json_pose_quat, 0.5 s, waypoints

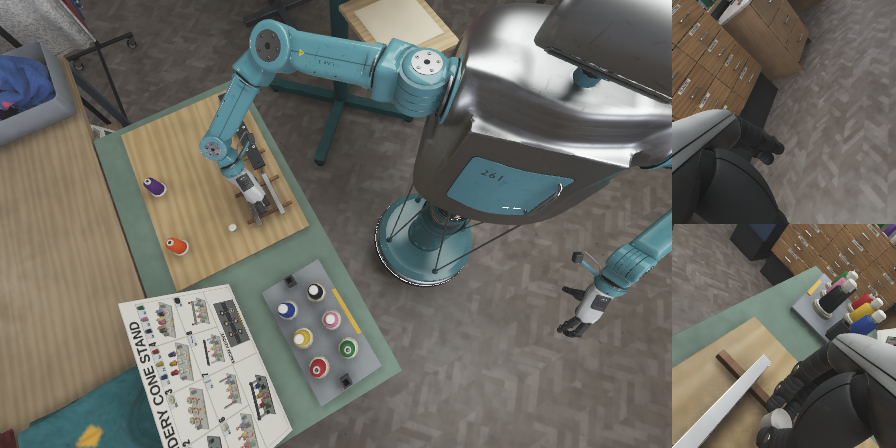R 236 -597 46, -1 1 -100, 64 76 0, 14, tips 15 31 124, 22 59 125, 4 62 125. L 295 324 -14, 0 0 -100, -100 0 0, 96, tips 15 12 123, 21 -106 124, 4 -106 125. Base. Camera 510 -258 928, -29 -11 -95, -28 96 -3
{"right": {"position": [0.236, -0.597, 0.046], "rotation": [0.005, -0.343, -0.939, -0.002], "gripper": 0.014, "thumb": [0.015, 0.031, 0.124], "index": [0.022, 0.059, 0.125], "middle": [0.004, 0.062, 0.125]}, "left": {"position": [0.295, 0.324, -0.014], "rotation": [0.000, -0.707, 0.707, 0.000], "gripper": 0.096, "thumb": [0.015, 0.012, 0.123], "index": [0.021, -0.106, 0.124], "middle": [0.004, -0.106, 0.125]}, "base": [0.000, 0.000, 0.000]}

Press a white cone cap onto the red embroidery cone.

{"right": {"position": [0.297, -0.518, 0.107], "rotation": [0.003, -0.403, -0.915, 0.001], "gripper": 0.001, "thumb": [0.017, 0.050, 0.118], "index": [0.020, 0.046, 0.120], "middle": [0.004, 0.054, 0.122]}, "left": {"position": [0.294, 0.324, -0.014]}, "base": [0.000, -0.001, 0.000]}
